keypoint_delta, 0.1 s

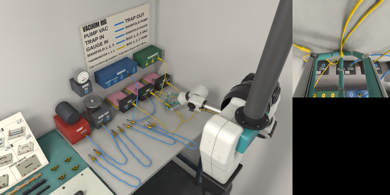R 135 1083 1230, -54 68 49, -83 -37 -41, 17, tips 0 -16 200, 13 8 200, -12 7 199. Base. Camera 1101, 0 64 77, 100 0 0

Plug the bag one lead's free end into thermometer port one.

R500505500504501503496498499t500500500i500500500m499500500
